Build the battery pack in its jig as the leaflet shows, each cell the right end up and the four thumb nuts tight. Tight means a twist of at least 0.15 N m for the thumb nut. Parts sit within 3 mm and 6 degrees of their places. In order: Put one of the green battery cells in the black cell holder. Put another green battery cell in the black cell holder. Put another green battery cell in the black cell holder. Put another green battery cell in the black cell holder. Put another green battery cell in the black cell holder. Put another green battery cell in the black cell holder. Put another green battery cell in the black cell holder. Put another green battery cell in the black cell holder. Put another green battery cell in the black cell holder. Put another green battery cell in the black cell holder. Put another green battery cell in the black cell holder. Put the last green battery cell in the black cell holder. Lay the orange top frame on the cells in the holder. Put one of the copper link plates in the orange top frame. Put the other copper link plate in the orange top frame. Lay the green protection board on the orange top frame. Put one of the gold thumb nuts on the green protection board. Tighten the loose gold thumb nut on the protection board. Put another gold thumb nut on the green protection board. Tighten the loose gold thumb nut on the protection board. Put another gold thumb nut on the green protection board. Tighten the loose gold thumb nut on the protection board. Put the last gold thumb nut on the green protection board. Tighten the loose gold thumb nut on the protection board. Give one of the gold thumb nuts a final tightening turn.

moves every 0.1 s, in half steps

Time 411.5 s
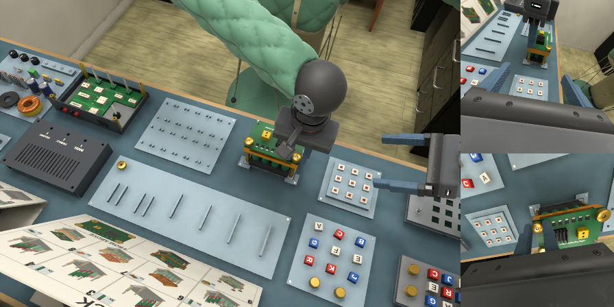C559 R532651343500600501407500537020e444565430 L569640334415540534537500593096e703629406

R499494503500544500500
R499496503500534500500
R499496503500514500500
hold
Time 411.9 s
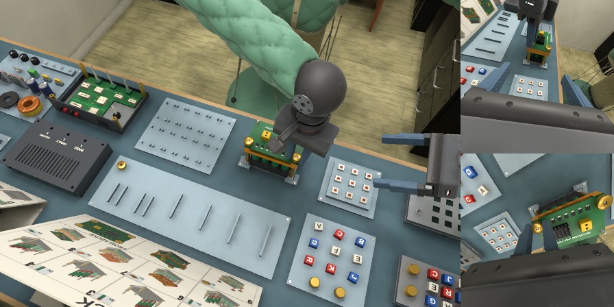C559 R532651343500600501417500555020e445564431 L569640334415540534537500593096e703629406

hold
R499496503500526500500
R499494503500546500500
R499494503500536500500e523494493
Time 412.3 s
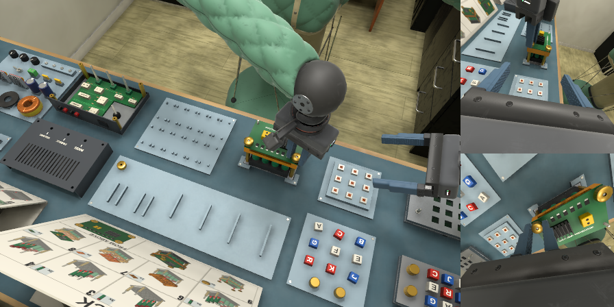C559 R532651343501600501427500568020e446562431 L569640334415540534537500593096e703629406

R499494503500516500500
hold
hold
R499494503500526500500
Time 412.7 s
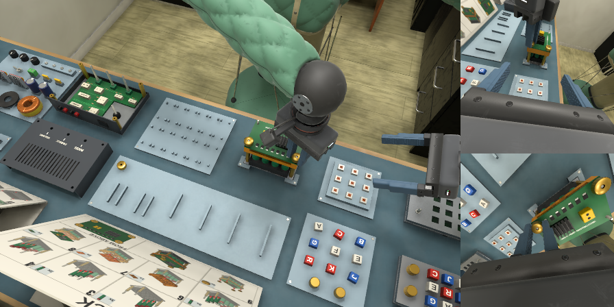C559 R532651343501600501431500573020e447560432 L569640334415540534537500593096e703629406

R499494503500546500500
R499494503500536500500
hold
R499494503500504500500
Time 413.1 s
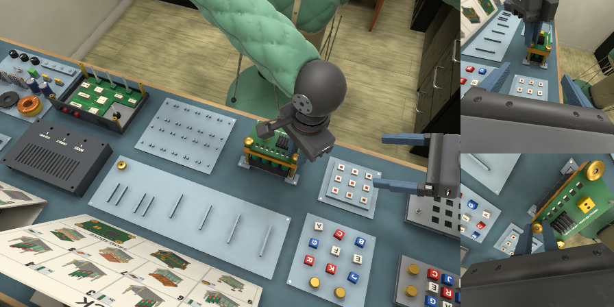C559 R532651343501600501448500585020e448558432 L569640334415540534537500593096e703629406

hold
R499494503500506500500
R499494503500526500500
R499494503500544500500
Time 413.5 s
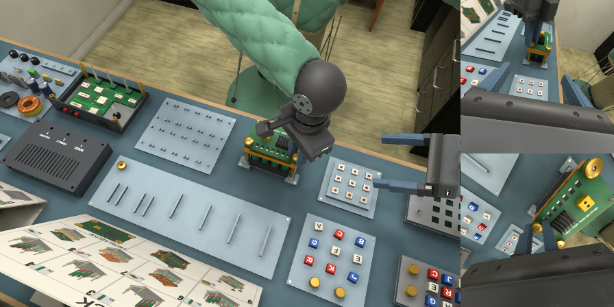C559 R532651343501600501454500589020e449557433 L569640334415540534537500593096e703629406

R499494503500536500500
hold
hold
hold
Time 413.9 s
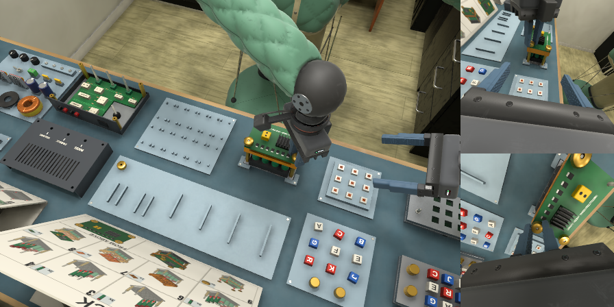C559 R532651343501600501468500595020e450556433 L569640334415540534537500593096e703629406

R499494503500502500514
R499494503500502500506
hold
hold
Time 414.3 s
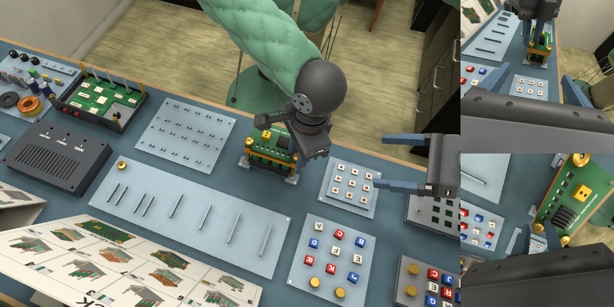C559 R533651343501600501469500595026e450556433 L569640334415540534537500593096e703629406

hold
hold
hold
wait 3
R500500504
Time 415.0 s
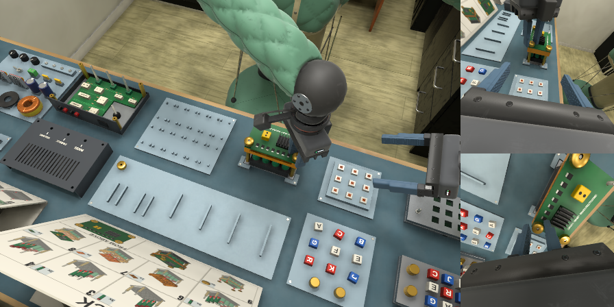C559 R532651343501600501469500595026e450556433 L569640334415540534537500593096e703629406

hold
hold
hold
R501486502
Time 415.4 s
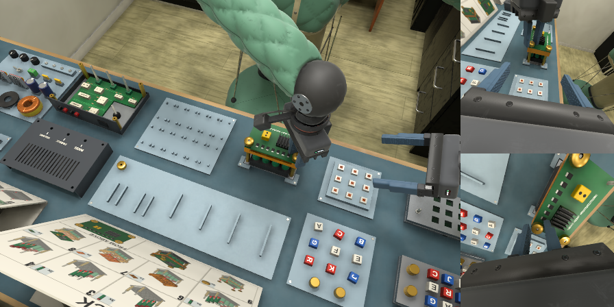C559 R532651343501600501469499595026e450556433 L569640334415540534537500593096e703629406

R501474502
R500466504
R498464505498498501503
R488466507498486501500
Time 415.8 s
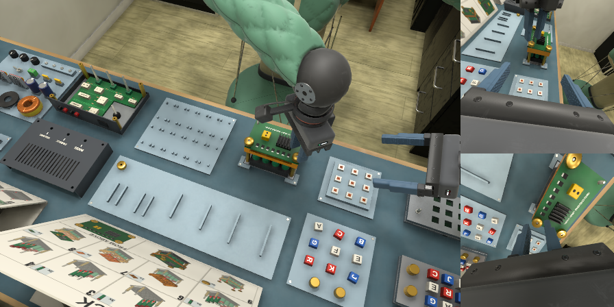C559 R533645343501600500468500595026e450553435 L569640334415540534537500593096e703629406

R472472506500474500500
R455484504500466500500
R444496504500462500500
R432502506500458500500
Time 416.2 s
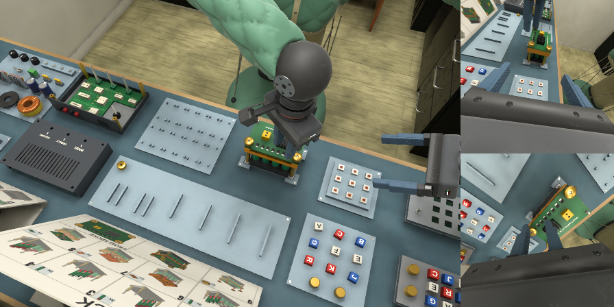C559 R523643344501600500445500583029e443555437 L569640334415540534537500593096e703629406

R423504510500456500500
R417506512500454500500
R412506511500450500500e443534513
R406508512500448500500
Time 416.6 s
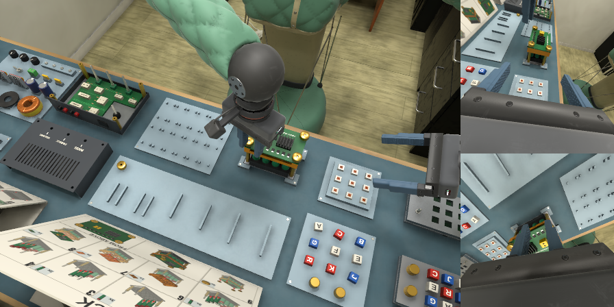C559 R505645346501600501420500559029e428560442 L569640334415540534537500593096e704629406

R405512514500446500500
R402514513500446500500
R397510511498444501500
R400512512500444500500
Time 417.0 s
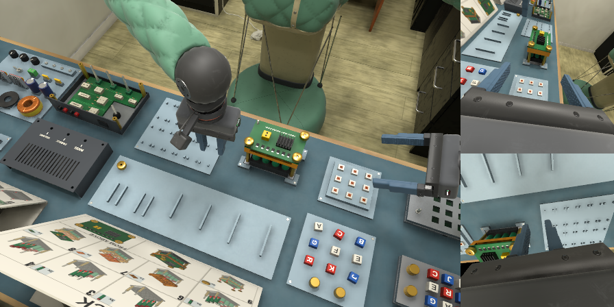C559 R484648348500600500403500523029e413566448 L569640334415540534537500593096e704629406

R398514513500442500500e447540524
R402514511500444500500
R403512509498444501500
R401512509498442501500
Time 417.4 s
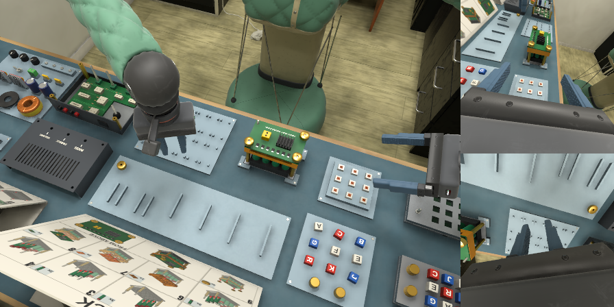C559 R464651349500600500402500482029e400573456 L569640334415540534537500593096e704629406

R406510512500444500500
R411512512501444502500
R418514509501446502500e474532516
R424514507498448501500
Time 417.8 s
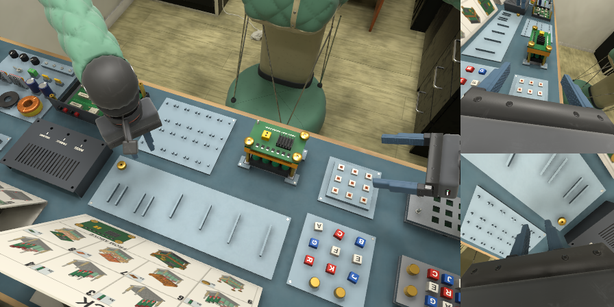C559 R445654351500600500416500445029e391580463 L569640334415540534537500593096e704629406

R429516505498448501500
R439516503500452500500
R450518504500452500500
R467522504500456500500
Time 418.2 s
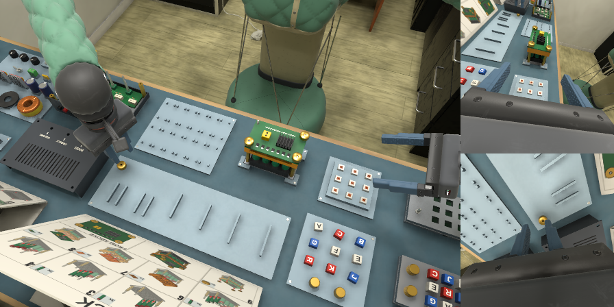C559 R433659351500600500440500420029e386586467 L569640334415540534537500593096e704629406

R480528503500460500500e500526489
R486532503500464500500
R486536503498468501500
R488530502498480501500
